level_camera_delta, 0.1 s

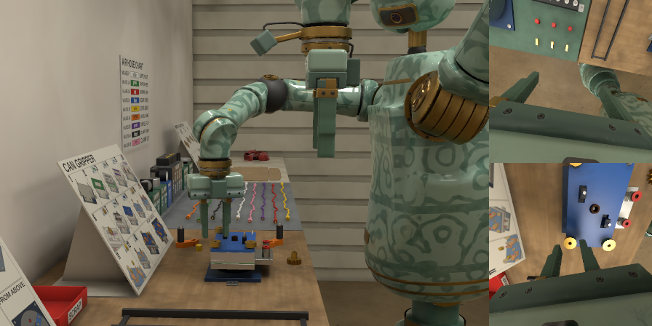R -60 275 1099, 0 100 0, 97 0 25, 33. L 106 60 720, 0 100 0, 8 0 100, 110. Base. Camera 384, 0 12 99, 100 0 0

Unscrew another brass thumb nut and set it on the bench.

R500518501499506501500 L500500500
